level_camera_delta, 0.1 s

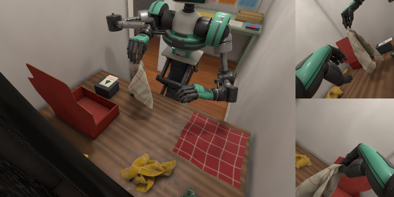R -35 353 602, -22 79 -57, -29 -62 -73, 0, tips 16 37 125, 21 51 126, 5 51 127, -13 47 122, -28 49 110. L 189 501 521, -75 66 2, 66 75 -3, 45, tips 15 -17 125, 21 -77 125, 4 -76 125, -12 -77 122, -27 -79 109. Base. Camera 694, 3 70 71, 100 -4 0

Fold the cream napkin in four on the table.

R498488499496498501500t500512496i500492498m500495497r500501500l500500500 L501498502500500502499t500500500i499499500m500500500r500500500l500500500 B500500500
